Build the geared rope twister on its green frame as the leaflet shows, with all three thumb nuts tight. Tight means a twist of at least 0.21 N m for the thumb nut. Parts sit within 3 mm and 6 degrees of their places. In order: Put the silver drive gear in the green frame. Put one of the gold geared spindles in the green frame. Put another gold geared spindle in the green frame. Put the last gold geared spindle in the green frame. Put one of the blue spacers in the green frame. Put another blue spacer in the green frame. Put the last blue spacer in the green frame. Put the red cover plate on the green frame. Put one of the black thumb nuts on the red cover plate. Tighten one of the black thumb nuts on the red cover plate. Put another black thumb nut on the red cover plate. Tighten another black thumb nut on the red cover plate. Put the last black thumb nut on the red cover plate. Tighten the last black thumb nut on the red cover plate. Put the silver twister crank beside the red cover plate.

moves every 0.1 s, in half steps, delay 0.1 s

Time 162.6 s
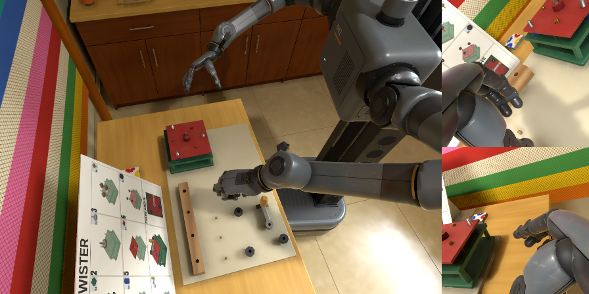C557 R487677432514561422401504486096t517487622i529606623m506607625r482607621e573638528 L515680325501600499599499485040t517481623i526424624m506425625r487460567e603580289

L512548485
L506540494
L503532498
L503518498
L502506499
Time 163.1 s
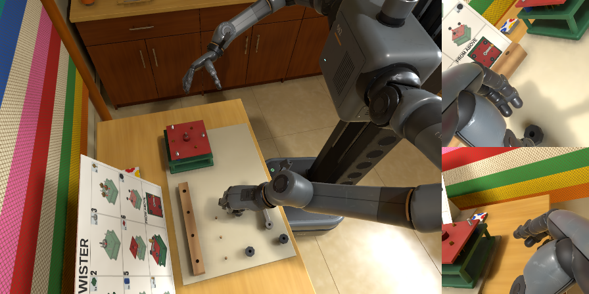C557 R487677432514561422401504486096t517487622i529606623m506607625r482607621e573638528 L517691322501600499599499485040t517481623i526424624m506425625r487460567e603588285

hold
hold
L500504500
L499508498t500496500i500501500m500502499
L499516498t500499500m500501500
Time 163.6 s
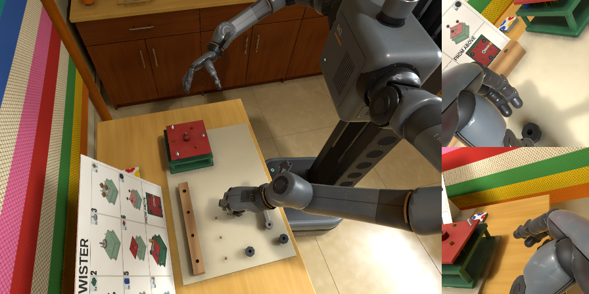C557 R487677432514561422401504486096t517487622i529606623m506607625r482607621e573638528 L518692322501600499599499485040t517481623i526424624m506425625r487460567e603589285

L499522498t500496500i500501500m500502500
L499524498t500501500i500501500m500500501
L499524498
L501522497m500499500
L502518499
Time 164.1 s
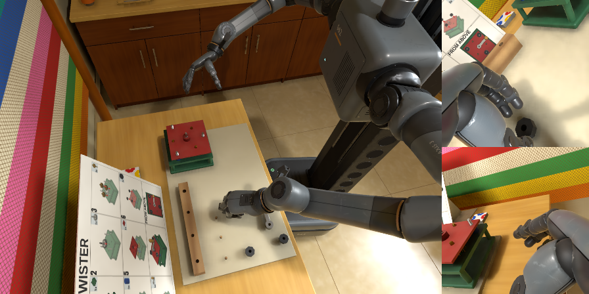C557 R487677432514561422401504486096t517487622i529606623m506607625r482607621e573638528 L517698321501600499599499485037t517480623i526426624m506426625r487460567e602595283

L500512500
L500508500
hold
hold
hold
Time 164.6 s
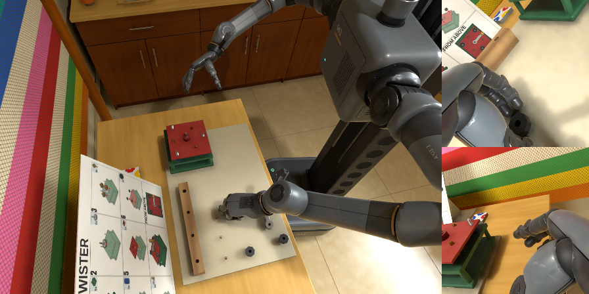C557 R487677432514561422401504486096t517487622i529606623m506607625r482607621e573638528 L517700321501600499599499485038t517480623i526426624m506426625r487460567e602597282

Lt500496500i500504500m500505500
hold
Li500504500m500505500
Lt500497500i500504500m500505500
Lt500497500i500504500m500505500
Li500504500m500505500
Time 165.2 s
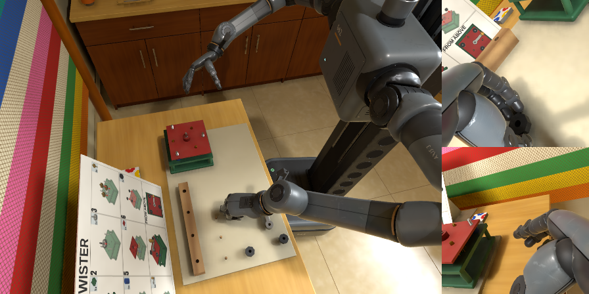C557 R487677432514561422401504486096t517487622i529606623m506607625r482607621e573638528 L517700321501600499599499485026t517475623i525432624m506434625r487460567e602597282

Lt500497500i500504500m500505500
Lt500497500i500504500m500505500
Lt500501500i500499500m500505500
Lt500497500i500501500m500502499
Lt501490498i500504499m500504498r500500498
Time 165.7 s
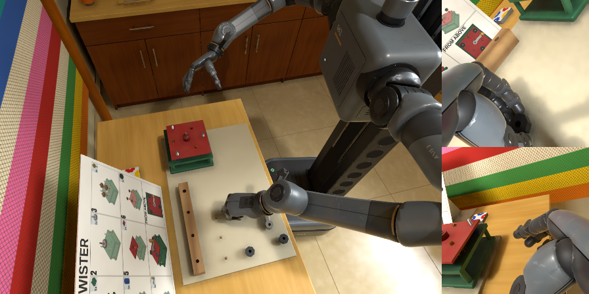C557 R487677432514561422401504486096t517487622i529606623m506607625r482607621e573638528 L517700321501600499599499485022t517475624i525434625m506439625r487460567e602597282

Lt501485496i499507498m500505497r500500497
Lt501489497i500505499m500504498
Lt501489497i500506498m500505497r500500497
Lr500500497
hold
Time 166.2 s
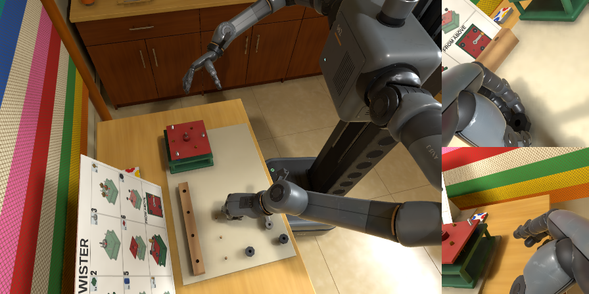C557 R487677432514561422401504486096t517487622i529606623m506607625r482607621e573638528 L517700321501600499599499485019t517472623i525435624m506439624r487460562e602597282

Lt501489497m500505498r500500497
hold
hold
L500496500t501487497i499507498r500499498
L500492500m500506498r500499498
L501486502
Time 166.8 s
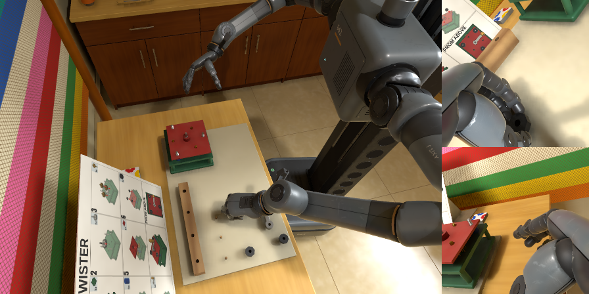C557 R487677432514561422401504486096t517487622i529606623m506607625r482607621e573638528 L517699321501600499599499485019t517472623i525435624m506439624r487459558e602596282

L501482502t501486496r500499499
L500476500r500499499
L497470499r500499499
L493462497t502486496m500507497
L487456494
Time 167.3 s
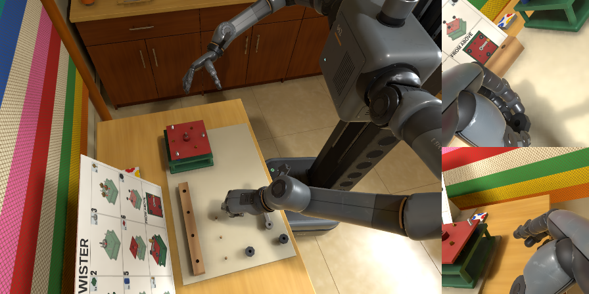C557 R487677432514561422401504486096t517487622i529606623m506607625r482607621e573638528 L517692321501600499599499485019t516472623i525435624m506439624r486458557e602589285

L477450489500502500500
L464446484
L456444485
L449446489
L442452501499496498500
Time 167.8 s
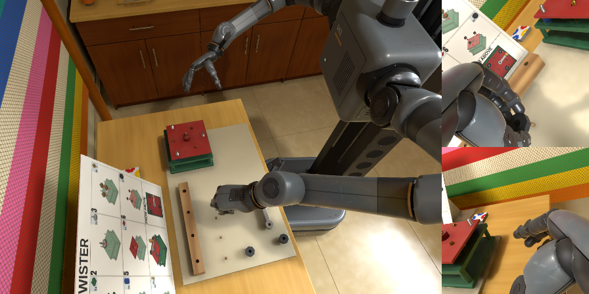C557 R487677432514561422401504486096t517487622i529606623m506607625r482607621e573638528 L506678318501600499599499484019t517472623i525435624m506439624r486458556e602583288

L440460514500492500500
L439466526500490500500t502485496i499508498
L438470536500488500500t502484496e462636469
L440476544500488500500
L440480551498488501500i499509497
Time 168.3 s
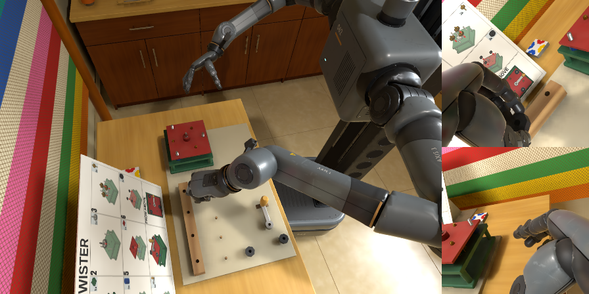C557 R487677432514561422401504486096t517487622i529606623m506607625r482607621e573638528 L490669325502600500600498493018t517471623i525435624m506439624r486458556e593611281

L449486558498482501500
L457490560498476501500
L461494559500474500500
L465496562500474500500
L468500562498474501500
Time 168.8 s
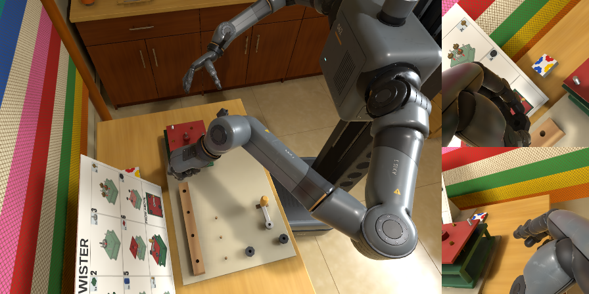C557 R487677432514561422401504486096t517487622i529606623m506607625r482607621e574638528 L479667341502600500599498514018t517472623i525435624m506439624r486458556e573629288

L467504561499474503500
L469506559501474502500
L472510557500476500500
L477514550498480501500
L480518540498486501500
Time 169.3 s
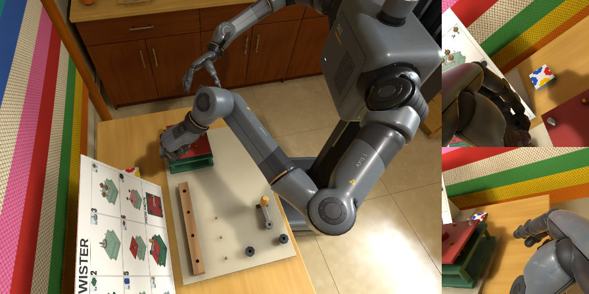C557 R487677432514561422401504486096t517487622i529606623m506607625r482607621e574638528 L471669357502600500593498537018t517472623i525435624m506439624r486458556e556638302

L486522527
L493524516
L499516506
L501506502
hold
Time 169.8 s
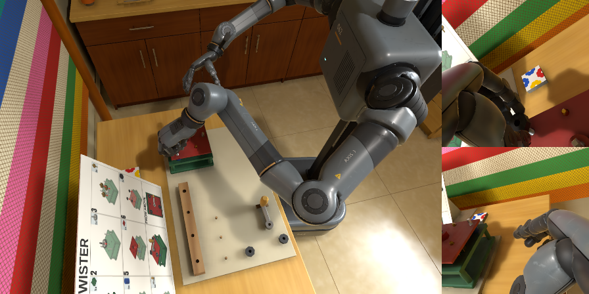C557 R487677432514561422401504486096t517487622i529606623m506607625r482607621e574638528 L469673361502600499592499539018t517472623i525435624m506439624r486458556e553640306

hold
L502502499501500502500
L502504499
L503504501501500502500
L503504501
L502504499
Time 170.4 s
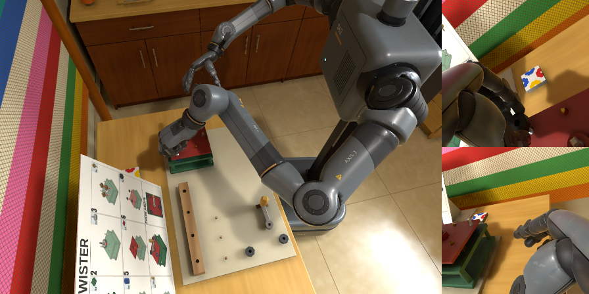C557 R487677432514561422401504486096t517487622i529606623m506607625r482607621e574638528 L470674361501600500592499539018t517472623i525435624m506439624r486458556e554641305

L500504500
hold
hold
hold
L500502500
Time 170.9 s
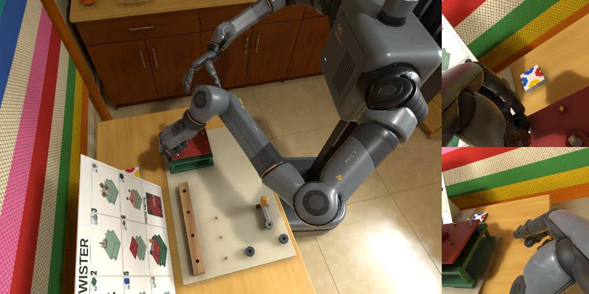C557 R487677432514561422401504486096t517487622i529606623m506607625r482607621e574638528 L470675361501600500592499539018t517472623i525435624m506439624r486458556e554641305

hold
L502502499
L502504499
hold
L500502500
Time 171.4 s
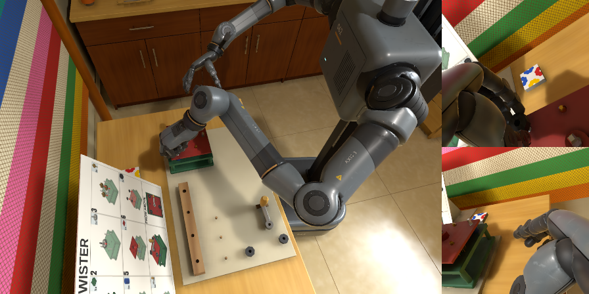C557 R487677432514561422401504486096t517487622i529606623m506607625r482607621e574638528 L470676361501600500592499539018t517472623i525435624m506439624r486458556e554641305

hold
L500502500
hold
L500502500
hold
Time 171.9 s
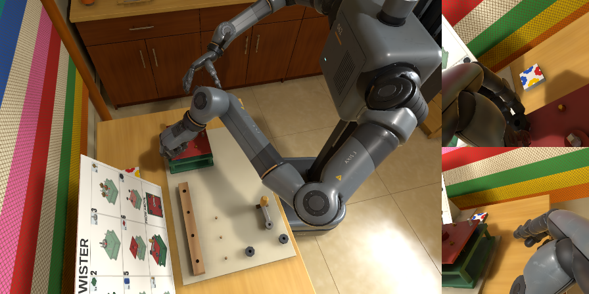C557 R487677432514561422401504486096t517487622i529606623m506607625r482607621e574638528 L470676361501600500592499539018t517472623i525435624m506439624r486458556e554642305

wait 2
L500500500
L500502500e498494497
Lt503484495i499509498m500506498
L500502500
L500502500
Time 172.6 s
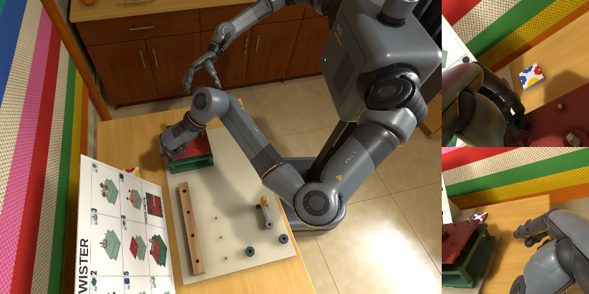C557 R487677432514561422401504486096t517487622i529606623m506607625r482607621e573638528 L470677361501600500592499539018t518471623i525435625m506439624r486458556e554641305

hold
L500502500
hold
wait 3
L500502500
L500504500
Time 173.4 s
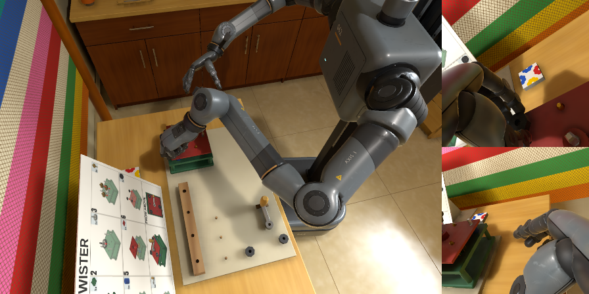C557 R487677432514561422401504486096t517487622i529606623m506607625r482607621e573638528 L470677361501600500592499539018t518471623i525435625m506439624r486458556e554641305

hold
L500504500t501484495
hold
hold
L497504499499508498500
L497504499499516498500
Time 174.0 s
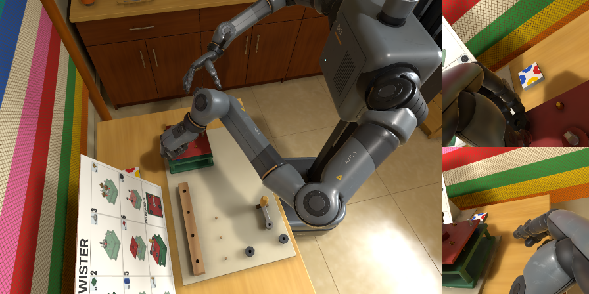C557 R487677432514561422401504486096t517487622i529606623m506607625r482607621e573638528 L470678361501600500593500537018t518472623i525435625m506439624r486458556e554641304

L497504499501526497500
L497504499501532497500
L498504501500536500500
L498504501500538500500
L500502500500538500500
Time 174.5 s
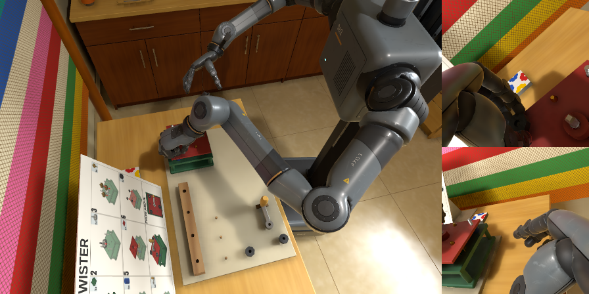C557 R487677432514561422401504486096t517487622i529606623m506607625r482607621e573638528 L469678361501600499600499509018t517472623i525436624m506439624r486458556e558639300

L500502500500538500500
L498504501502538499500
L497504499502538499500
L498502501500536500500
L498502501500536500500e504478491
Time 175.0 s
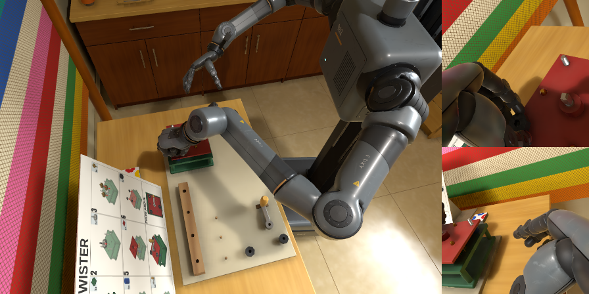C557 R487677432514561422401504486096t517487622i529606623m506607625r482607621e573638528 L469678361501600499597499474018t517472623i525436624m506439624r486458556e561635296

L497502499500538500500
L497502499500538500500
L498502501500536500500
L498504501500536500500
L498504501500536500500
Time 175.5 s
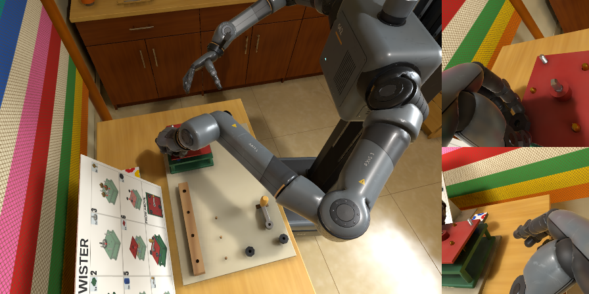C557 R487677432514561422401504486096t517487622i529606623m506607625r482607621e574638528 L468678361500600498582499443018t518472623i525436624m506440624r486458556e561631295

L498504501501538497500t500483495m500505498
L498504501499538498500
L498504501499536498500
L498502501500536500500
L498502501500538500500
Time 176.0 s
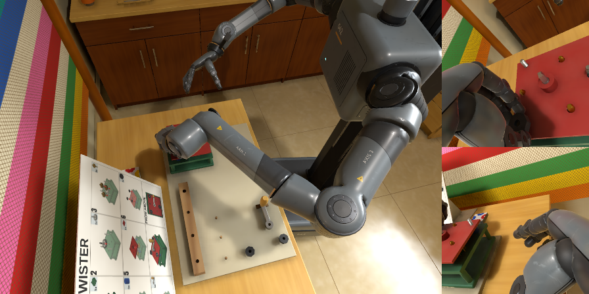C557 R487677432514561422401504486096t517487622i529606623m506607625r482607621e574638528 L468678361500600498558499419018t517472623i525436624m506439624r486458556e558629297

L498502501499538498500
L498502501499538498500
L498502501502538499500
L498502501502538499500
L498502501499536498500
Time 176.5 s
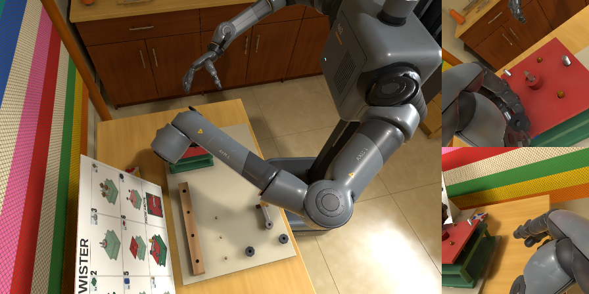C557 R487677432514561422401504486096t517487622i529606623m506607625r482607621e574638528 L467678361499600499526499404018t517472623i525436624m506439624r486458556e552630302

L498502501497536499500
L498502501500538500500
L498502501500538500500
L500502500499538498500
L500502500499538498500
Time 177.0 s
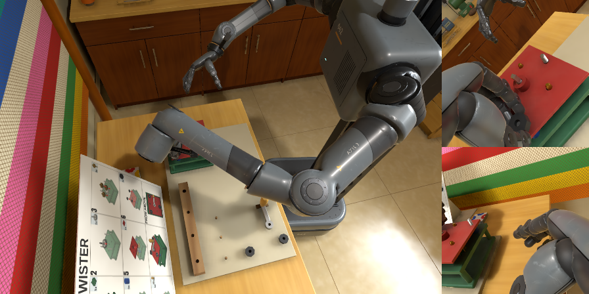C557 R487677432514561422401504486096t517487622i529606623m506607625r482607621e574638528 L467678362499600499492499400018t517472623i525435625m506439624r486458556e545630309

L498502501497538499500
L498502501498536501500
L500502500500528500500
L500502500499520498500
L498502501499512498500
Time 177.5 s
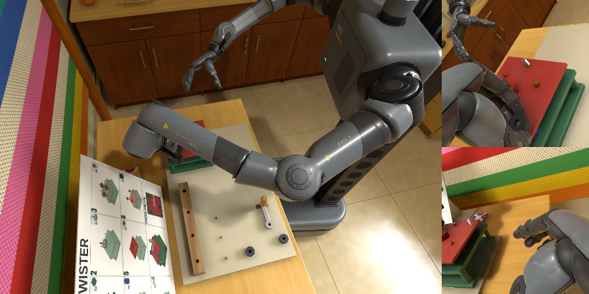C557 R487677432514561422401504486096t517487622i529606623m506607625r482607621e574638528 L467678362499600499465499406018t517472623i525435625m506439624r486458556e540629316

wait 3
L500502500t501492498i500505499m500503499
Lt500501500i500501500m500501500
Li500499500m500499500
Lt500501500i500498500m500498500
Lt500501500i500498500m500497500
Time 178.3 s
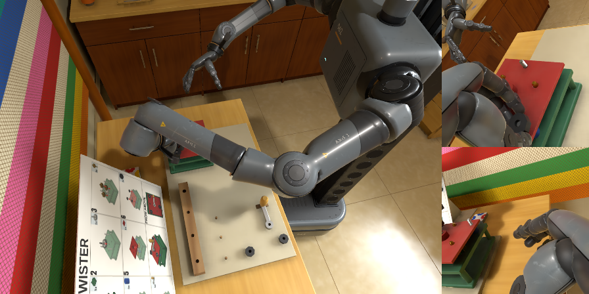C557 R487677432514561422401504486096t517487622i529606623m506607625r482607621e574638528 L467678362499600499463499407022t517474623i525434625m506438624r486458556e539629317

L500500500498498501500t500502500i500497500m500497500
L500500500500482500500t500506500i500495500m500490500r500501504e512496478
L502498499500460500500t500505500m500492500r500502506
L501498497500434500500t500503500r500502508
L501498497500416500500t500500501m500499500
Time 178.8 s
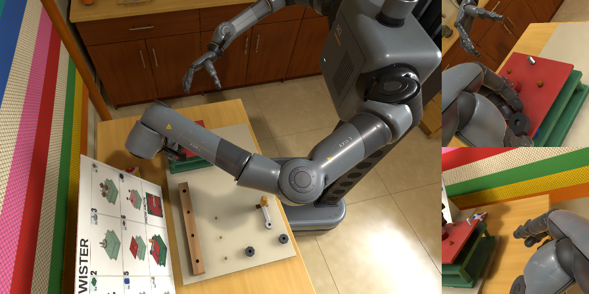C557 R487677432514561422401504486096t517487622i529606623m506607625r482607621e574638528 L467678362499600498491498400034t517479623i526428625m506428625r487460562e545629309

L502500499501408502500r500500504
L500500500501406502500t500499500
L500500500500406500500
L501500502501408502500r500500501
L502500503501408502500
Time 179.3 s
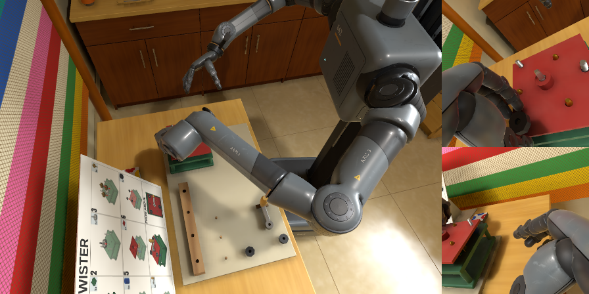C557 R487677432514561422401504486096t517487622i529606623m506607625r482607621e573638528 L468678361501600498570497428033t517478623i526428625m506428625r487460566e559629296

L501500502501406502500
L500500500499406503500
L499500503499406503500
L498500501498406501500
L498500501498406501500
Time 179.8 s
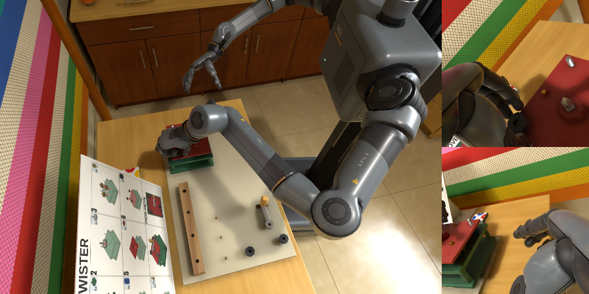C557 R487677432514561422401504486096t517487622i529606623m506607625r482607621e573638528 L470678361502600500600498507033t517478623i526428625m506428625r487460567e558636299

L498500501498406501500e454528555
L500500500498406501500
L499498498497406499500
L500500500497408499500
L499500503497424499500e461512566
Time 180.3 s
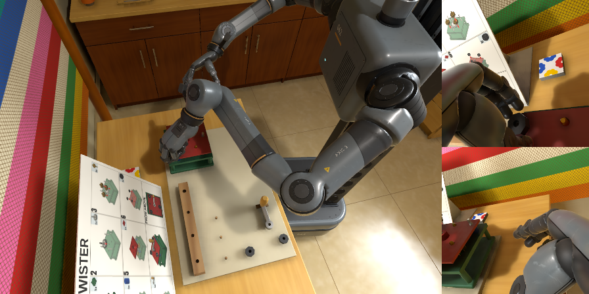C557 R487677432514561422401504486096t517487622i529606623m506607625r482607621e573638528 L470678362501600502559498580033t517478623i526428625m506428625r487460567e546644316

L501500502499446498500e467480537
L500498500499472498500
L501498497
hold
hold
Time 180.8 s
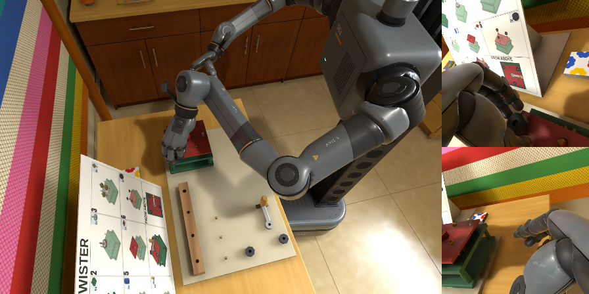C557 R487677432514561422401504486096t517487622i529606623m506607625r482607621e574638528 L470678363501600501537498593033t517478623i526428625m506428625r487460567e542641321

Lt500498500i500503500m500503500e496492498
Lt500496500i499506500m500505500
Lt500496500m500505500e497488495
L502500499t500496500i499506500m500505500
L502500499500498500500t500497500i499506500m500505500
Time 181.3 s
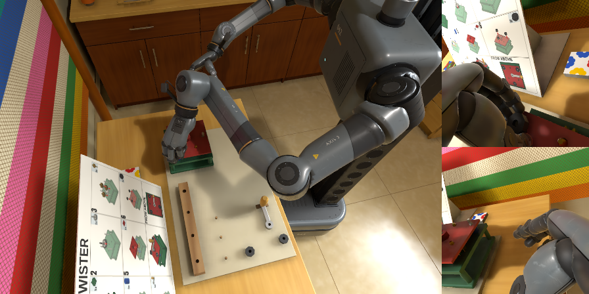C557 R487677432514561422401504486096t517487622i529606623m506607625r482607621e573638528 L470678363501600501538498593024t517474623i525434625m506434625r487460567e541639320

Lt500496500i499506500m500505500
Lt500501500i500502499m500501500
Lt500496499i500504498m500502499r500500499
Lt501490498i500506498m500504498r500500497
Lt501487497i499508498m500506498
Lm500505498r500500497
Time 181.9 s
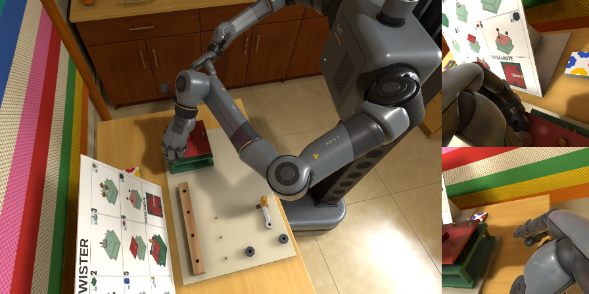C557 R487677432514561422401504486096t517487622i529606623m506607625r482607621e573638528 L470678363501600501537498593020t517472623i525436625m506437624r487460564e541639320

Lt501490497r500500497
L500500500500502500500t501489497i499509498m500506498r500500497
L500498500500516500500t501492498i499507498m500504498r500500497e504484483
L503498501500530500500r500500497
L503500501500548500500
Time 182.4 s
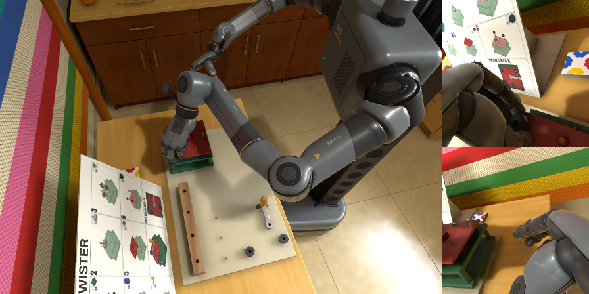C557 R487677432514561422401504486096t517487622i529606623m506607625r482607621e574638528 L470678363501600501547499588020t517472623i525436625m506437624r487460560e542637317

L500500500500562500500m500504499r500499497e528480447
L500498500500570500500t500490498i499508498
L502498499500570500500t500489497m500505498
L502500499502570499500t500487497i499509498m500506498r500499499
L502498499503570501500
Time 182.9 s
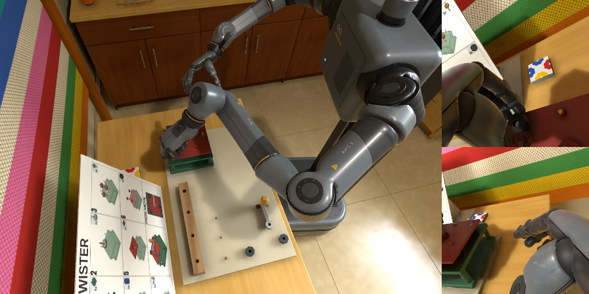C557 R487677432514561422401504486096t517487622i529606623m506607625r482607621e574638528 L470678362502600499590498544019t517472623i525436625m506437624r487458557e551632304

L502498499501570502500r500499499
L500500500500570500500t501488497
L500500500502570499500
L502500499502570499500
L501500497501570502500
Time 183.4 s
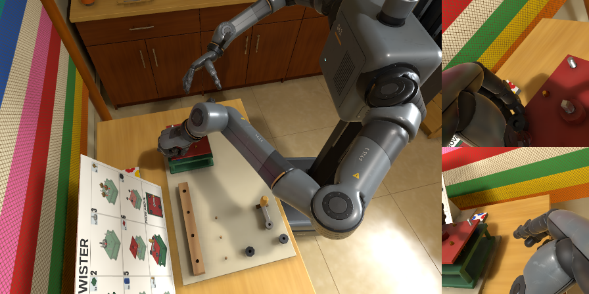C557 R487677432514561422401504486096t517487622i529606623m506607625r482607621e574638528 L469678361502600498598498480019t517472623i525436625m506437625r486457556e559627295

L499500498500568500500
L499500498502568499500
L501500497502570499500
L499500498500570500500
L499500498499570498500
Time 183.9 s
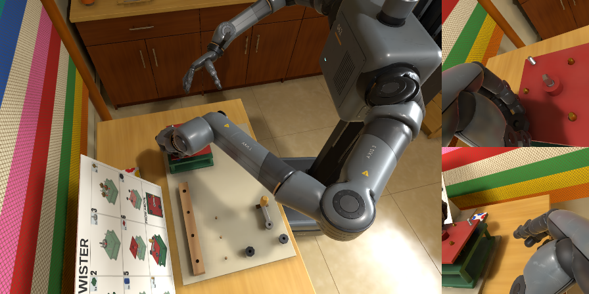C557 R487677432514561422401504486096t517487622i529606623m506607625r482607621e574638528 L468678361500600498566499425019t517472623i525437625m506437625r486457556e558622295

L499500498501570497500
L499500498502570499500
L499500498502570499500
L499500498499570498500
L499500498499570498500
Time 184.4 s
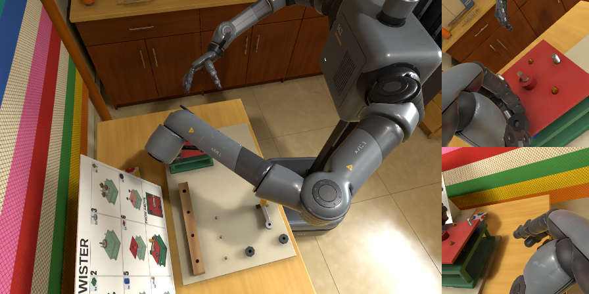C557 R487677432514561422401504486096t517487622i529606623m506607625r482607621e573638528 L467678362499600499507499400019t517472623i525437625m506437625r486457556e548625304

L497500499499570498500
L497498499499570498500
L499498498500572500500e451480568
L497500499500572500500
L498498501497570499500
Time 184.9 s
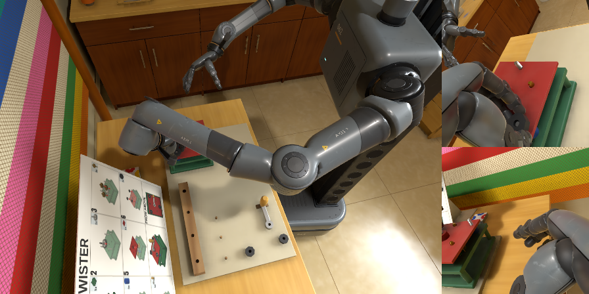C557 R487677432514561422401504486096t517487622i529606623m506607625r482607621e574638528 L467678362498600500444499417019t518472623i525436625m506437625r486457556e536623321

L500498500497570499500
L500500500499568498500
L500498500499556498500
L500498500497540499500
L500498500497522499500t499488497
